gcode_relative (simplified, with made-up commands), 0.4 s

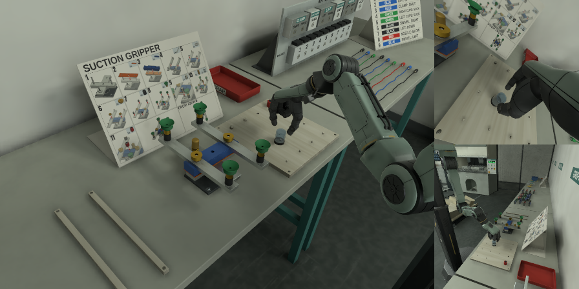R 74 -577 66, 0 2 -100, 33 -94 -2, 26, tips 19 26 149, 19 90 151, 8 53 89, -13 49 80. Base. Camera 611 143 669, -32 -71 -62, -93 36 6

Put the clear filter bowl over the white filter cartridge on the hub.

G91 G1 X0.0 Y-0.1 Z-17.9 A-0.3 B0.4 C0.5 S25.4
M100 (thumb) -0.1 1.3 -0.3
M100 (index) 0.0 -1.1 0.0
